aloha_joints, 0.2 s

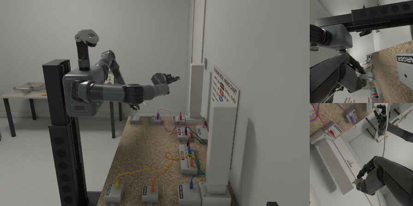R joints 86 41 -83 94 -36 -3 17, 592 203 411, 83 55 9, -48 79 -37, 3, tips 15 32 124, 24 57 125, 6 45 63, -14 43 56. L joints 15 109 -84 105 9 81 -38, 308 353 141, 60 -66 -45, 60 74 -30, 2, tips 16 -32 123, 24 -58 125, 6 -45 63, -14 -43 56. Torso joints 652. Base. Camera 497 -1399 808, -3 94 -34, 100 3 0
[0.259, 1.910, -1.458, 1.832, 0.157, 1.417, -0.660, 0.03, 0.016, -0.032, 0.123, 0.024, -0.058, 0.125, 0.006, -0.045, 0.063, -0.014, -0.043, 0.056, 1.495, 0.713, -1.448, 1.647, -0.623, -0.052, 0.304, 0.03, 0.015, 0.032, 0.124, 0.024, 0.057, 0.125, 0.006, 0.045, 0.063, -0.014, 0.043, 0.056, 0.652, 0.000, 0.000, 0.000]

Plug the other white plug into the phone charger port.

[0.235, 1.879, -1.476, 1.771, 0.176, 1.453, -0.691, 0.00, 0.021, -0.051, 0.117, 0.022, -0.039, 0.117, 0.006, -0.045, 0.063, -0.013, -0.043, 0.056, 1.510, 0.689, -1.501, 1.642, -0.544, -0.141, 0.378, 0.00, 0.018, 0.043, 0.121, 0.023, 0.046, 0.121, 0.006, 0.045, 0.063, -0.013, 0.042, 0.056, 0.652, 0.000, 0.000, 0.000]
